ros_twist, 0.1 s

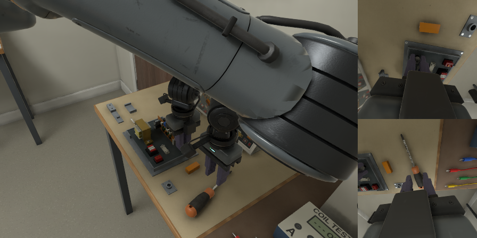R 363 -271 97, 0 0 -100, 9 -100 0, 30. L 386 -85 41, 0 -1 -100, -100 1 0, 15. Base. Camera 47 -577 630, 43 65 -63, 84 -55 0

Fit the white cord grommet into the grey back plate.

right_twist: {linear: {x: 0.000, y: 0.000, z: 0.000}, angular: {x: 0.00, y: 0.00, z: 0.00}}
right_gripper: {position: 0.030}
left_twist: {linear: {x: -0.001, y: 0.003, z: -0.009}, angular: {x: 0.00, y: 0.00, z: 0.00}}
left_gripper: {position: 0.000}
cmd_vel: {linear: {x: 0.000, y: 0.000}, angular: {z: 0.00}}
